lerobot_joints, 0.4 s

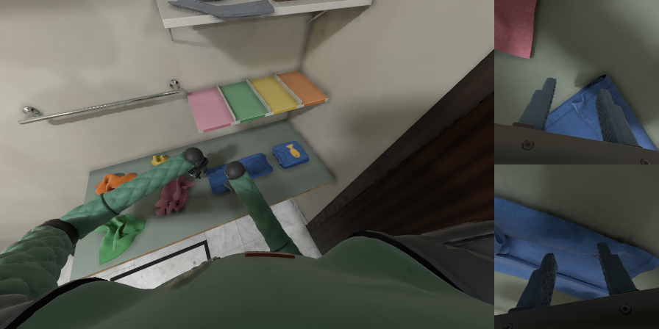R joints -2 1 -27 116 -5 -96 -25, 572 -2 826, 30 7 -95, -74 64 -19, 46. L joints 33 41 -62 110 35 -86 -66, 658 168 819, 21 4 -98, 80 -58 15, 46. Torso joints 854. Base. Head -9 54. Camera 132 -7 1603, 57 -9 -82, -15 -99 0
{"right_j1.pos": -2.4, "right_j2.pos": 0.6, "right_j3.pos": -27.0, "right_j4.pos": 116.0, "right_j5.pos": -5.1, "right_j6.pos": -95.5, "right_j7.pos": -24.9, "right_grip.pos": 42, "left_j1.pos": 33.4, "left_j2.pos": 40.5, "left_j3.pos": -62.5, "left_j4.pos": 109.6, "left_j5.pos": 35.5, "left_j6.pos": -85.5, "left_j7.pos": -66.1, "left_grip.pos": 42, "t1.pos": 853.9, "forward.pos": 0.0, "left.pos": 0.0, "turn_left.pos": 0.0, "pan.pos": -8.6, "tilt.pos": 54.4}

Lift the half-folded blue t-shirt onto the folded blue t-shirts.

{"right_j1.pos": -3.5, "right_j2.pos": -5.8, "right_j3.pos": -27.3, "right_j4.pos": 112.9, "right_j5.pos": -12.5, "right_j6.pos": -96.1, "right_j7.pos": -14.4, "right_grip.pos": 42, "left_j1.pos": 36.3, "left_j2.pos": 40.9, "left_j3.pos": -65.1, "left_j4.pos": 107.5, "left_j5.pos": 39.8, "left_j6.pos": -82.9, "left_j7.pos": -79.8, "left_grip.pos": 42, "t1.pos": 853.9, "forward.pos": 0.1, "left.pos": -0.2, "turn_left.pos": 0.0, "pan.pos": -8.7, "tilt.pos": 54.3}
